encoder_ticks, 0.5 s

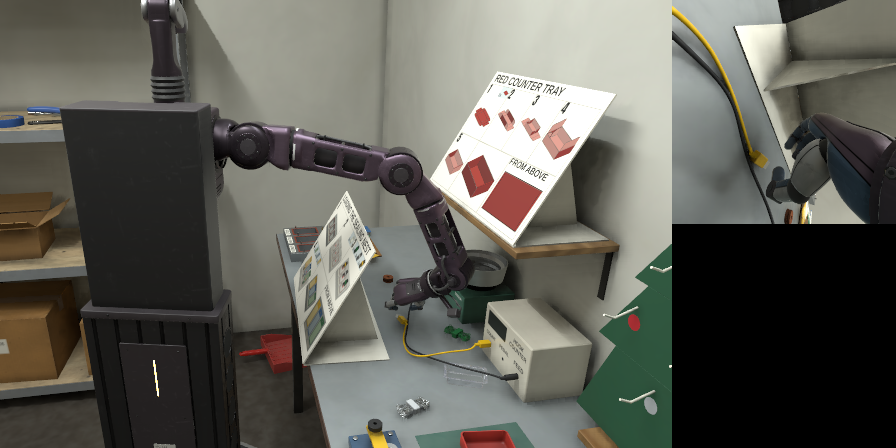R joints -8 87 -84 62 -151 -74 140, 146 -503 43, 62 5 -79, -9 100 0, 16, tips 14 20 90, 14 59 91, 6 37 62, -8 34 55, -18 33 50. Torso joints 692. Base. Camera -1031 -401 705, 93 5 -35, 6 -100 1
1956,3036,1090,2751,327,1212,3639,16,14,20,90,14,59,91,6,37,62,-8,34,55,-18,33,50,692,0,0,2048

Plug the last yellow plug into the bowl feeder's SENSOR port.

1977,3024,1102,2743,289,1225,3662,16,14,19,90,14,59,91,6,37,61,-9,34,55,-18,33,50,692,0,0,2048
